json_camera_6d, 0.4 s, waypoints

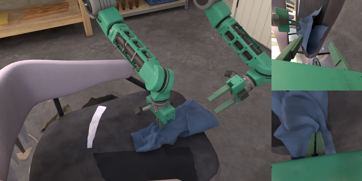R 100 144 901, 10 74 67, -53 -53 66, 2. L 317 61 939, -80 58 13, 50 55 67, 84. Base. Camera 1171, -7 -75 -65
{"right": {"position": [0.100, 0.144, 0.901], "rotation": [-0.842, 0.421, -0.339, -0.531, -0.527, 0.664], "gripper": 0.002}, "left": {"position": [0.317, 0.061, 0.939], "rotation": [-0.321, -0.604, 0.730, 0.501, 0.546, 0.672], "gripper": 0.084}, "base": [0.000, 0.000, 0.000]}

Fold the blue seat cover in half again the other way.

{"right": {"position": [0.094, 0.145, 0.900], "rotation": [-0.816, 0.443, -0.373, -0.571, -0.513, 0.641], "gripper": 0.000}, "left": {"position": [0.317, 0.061, 0.939], "rotation": [-0.321, -0.604, 0.730, 0.501, 0.545, 0.672], "gripper": 0.084}, "base": [0.000, 0.000, 0.000]}
